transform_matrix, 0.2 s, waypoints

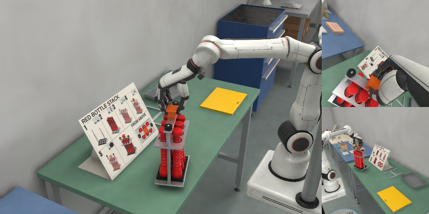R 492 297 329, 0 0 -100, 93 35 0, 27, tips 21 41 176, 30 89 179, 6 89 178, -17 82 173, -40 85 155. Base. Camera -154 1371 1052, 47 -73 -49, -84 -54 0
matrix: -0.355 0.935 0.000 0.492 0.935 0.355 -0.002 0.297 -0.002 -0.001 -1.000 0.329; gripper: 0.027; thumb: 0.021 0.041 0.176; index: 0.030 0.089 0.179; middle: 0.006 0.089 0.178; ring: -0.017 0.082 0.173; little: -0.040 0.085 0.155
base: 0.000 0.000 0.000

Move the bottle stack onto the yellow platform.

matrix: -0.356 0.935 0.000 0.492 0.935 0.356 -0.002 0.297 -0.001 -0.001 -1.000 0.348; gripper: 0.012; thumb: 0.024 0.069 0.167; index: 0.029 0.068 0.172; middle: 0.006 0.081 0.174; little: -0.039 0.086 0.155
